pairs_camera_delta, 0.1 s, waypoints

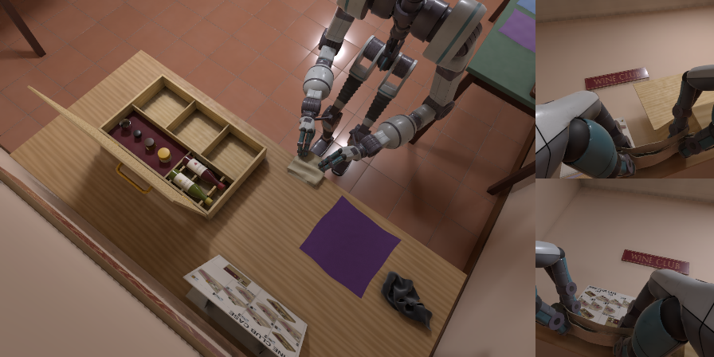R 162 -115 1552, -17 98 6, -23 2 -97, 0, tips 21 42 154, 29 62 155, 5 63 155. L 245 -58 1535, -85 49 21, 24 -1 97, 0, tips 21 -46 155, 30 -66 156, 5 -65 155. Base. Camera 2197, 8 -40 -91

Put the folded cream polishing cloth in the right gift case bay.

R: position x=+0 y=-4 z=-14 rotation rx=+2.5 ry=+2.3 rz=-0.8 thumb thumb_x=+1 thumb_y=+17 thumb_z=-5 index index_x=-1 index_y=-8 index_z=-3 middle middle_x=+1 middle_y=-5 middle_z=-2 | L: position x=-1 y=-3 z=-14 rotation rx=+3.0 ry=+1.9 rz=-0.9 thumb thumb_x=+1 thumb_y=-20 thumb_z=-6 index index_x=-1 index_y=+12 index_z=-4 middle middle_x=+1 middle_y=+6 middle_z=-3 | base forward=+1 left=+0 turn_left=+0.0
